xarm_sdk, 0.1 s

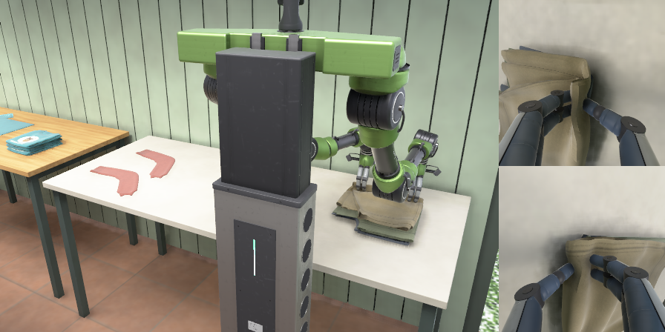R 615 -282 50, -36 0 -93, -91 -21 35, 22, tips 0 -20 146, 12 20 147, -12 20 147. L 615 -84 50, -36 -1 -93, 93 4 -36, 5, tips 0 8 140, 12 -14 144, -12 -13 144. Base. Camera -1045 -468 856, 81 44 -39, 48 -88 -2
right.set_servo_cartesian([615.3, -282.4, 49.8, 159.4, 4.3, -78.5])
right.set_gripper_position(151)
right.move_thumb(0.0, -19.7, 146.0)
right.move_index(11.5, 19.9, 146.6)
right.move_middle(-11.5, 19.6, 146.9)
left.set_servo_cartesian([614.9, -84.1, 50.1, -159.1, -0.5, 92.3])
left.set_gripper_position(32)
left.move_thumb(0.0, 8.2, 140.1)
left.move_index(11.5, -13.7, 144.0)
left.move_middle(-11.5, -13.4, 143.9)
base.move(0.0, 0.0, 0.0)

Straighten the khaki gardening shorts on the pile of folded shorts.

right.set_servo_cartesian([611.9, -283.1, 50.7, 159.4, 4.3, -78.5])
right.set_gripper_position(32)
right.move_thumb(0.0, -14.3, 145.8)
right.move_index(11.5, 14.9, 146.6)
right.move_middle(-11.5, 13.6, 146.9)
left.set_servo_cartesian([610.8, -83.1, 49.1, -158.9, -0.7, 92.3])
left.set_gripper_position(0)
left.move_thumb(0.0, -5.8, 134.1)
left.move_index(11.5, 1.3, 139.0)
left.move_middle(-11.5, 0.5, 138.6)
base.move(-0.1, 0.1, 0.0)
